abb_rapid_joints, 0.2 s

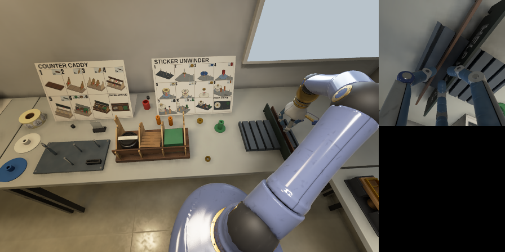R joints 53 47 24 83 -25 54 -111, 488 -343 83, -1 -5 -100, 0 100 -5, 25, tips 0 -21 147, 17 10 146, -17 10 146. Torso joints 487. Base. Camera 14 147 744, 60 -3 -80, -5 -100 0
MoveAbsJ [53.1,47.0,24.3,82.7,-25.1,54.0,-110.8], vmax, fine, tool0;
g_MoveTo 24.6;
Set_thumb [0.0,-20.5,147.0];
Set_index [17.5,10.1,146.5];
Set_middle [-17.4,10.1,146.3];
Set_torso [487.5];
Set_base [0.0,0.0,0.0];

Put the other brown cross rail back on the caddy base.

MoveAbsJ [53.0,48.2,23.7,83.2,-25.9,51.7,-110.9], vmax, fine, tool0;
g_MoveTo 24.8;
Set_thumb [0.0,-21.0,146.7];
Set_index [17.6,10.1,146.4];
Set_middle [-17.4,9.8,146.2];
Set_base [-0.1,0.0,0.0];
